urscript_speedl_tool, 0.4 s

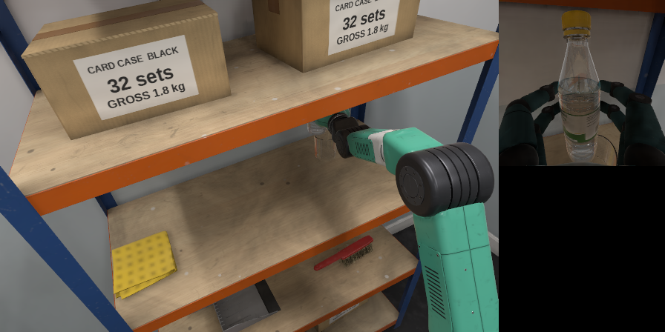R 155 464 879, -19 1 98, 98 0 19, 51, tips 18 -36 146, 18 31 146, -18 31 146, -18 -36 146. Camera 691, -8 62 78, 99 12 0

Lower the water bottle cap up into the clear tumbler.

speedl(in_tool([-0.025, 0.067, 0.004, -0.01, 0.01, 0.02]), a=5)
rq_move(183)
set_thumb([0.000, 0.000, 0.000])
set_index([0.000, 0.000, 0.000])
set_middle([0.000, 0.000, 0.000])
set_ring([0.000, 0.000, 0.000])
